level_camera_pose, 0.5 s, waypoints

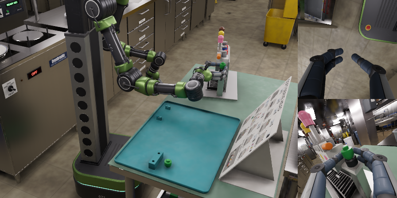R 353 704 1479, 84 -6 53, 52 30 -80, 27, tips 0 -17 146, 12 21 146, -12 32 147. L 44 1095 1943, 19 98 -4, -96 19 20, 20, tips 0 19 145, 12 -18 147, -12 -18 147. Base. Camera 1772, 0 51 86, 100 0 0
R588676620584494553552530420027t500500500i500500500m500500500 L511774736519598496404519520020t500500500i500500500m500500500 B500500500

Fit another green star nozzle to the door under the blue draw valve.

R588674619584494553552530420012t500507498i500491497 L511774736519598496404519520021
